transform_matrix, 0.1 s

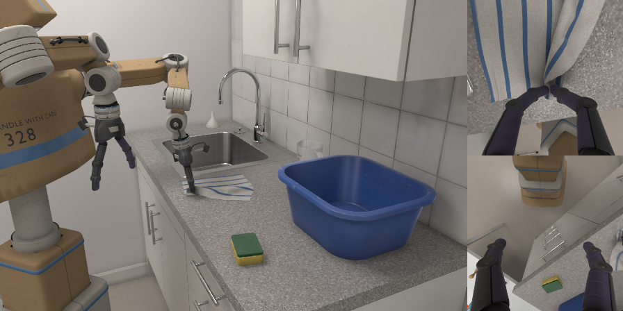R 282 38 197, 0 0 -100, 0 100 0, 126, tips 0 -74 146, 0 74 147. L 321 369 26, 12 9 -99, 57 -82 0, 0, tips 0 15 145, 0 -1 144. Camera 892 -703 567, -34 88 -34, 93 36 -1
right matrix: -1.000 -0.001 -0.001 0.282 -0.001 1.000 -0.001 0.038 0.001 -0.001 -1.000 0.197; gripper: 0.126; thumb: 0.000 -0.074 0.146; index: 0.000 0.074 0.147
left matrix: 0.810 0.574 0.119 0.321 0.568 -0.819 0.086 0.369 0.147 -0.002 -0.989 0.026; gripper: 0.000; thumb: 0.000 0.015 0.145; index: 0.000 -0.001 0.144

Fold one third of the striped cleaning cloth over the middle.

left matrix: 0.810 0.575 0.119 0.324 0.568 -0.818 0.086 0.364 0.147 -0.002 -0.989 0.026; thumb: 0.000 0.003 0.140; index: 0.000 0.014 0.136
